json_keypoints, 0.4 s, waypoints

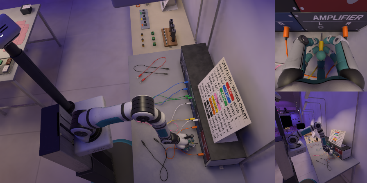R 641 -137 897, 66 -12 -74, -70 -47 -54, 24, tips 0 -24 147, 24 -8 146, 6 13 146, 12 -17 93, -15 -2 146. Base. Camera 360 -472 2225, 2 54 -84, 96 -23 -13
{"arm": {"points": [562.2, -122.9, 986.5, 656.7, -126.3, 909.3, 625.9, -147.2, 885.2], "thumb": [0.0, -24.5, 146.9], "index": [23.7, -7.9, 146.5], "middle": [6.4, 13.4, 146.3], "ring": [12.4, -17.2, 92.9], "little": [-14.5, -2.0, 146.2]}, "base": [0.0, 0.0, 0.000]}

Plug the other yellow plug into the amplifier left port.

{"arm": {"points": [564.9, -122.9, 987.1, 654.2, -129.0, 905.8, 633.9, -143.0, 889.9], "thumb": [0.0, -24.7, 146.8], "index": [23.8, -7.5, 146.3], "middle": [-0.2, 7.3, 141.8], "ring": [11.9, -16.7, 93.0], "little": [-6.7, 2.9, 141.7]}, "base": [0.0, -0.1, 0.000]}
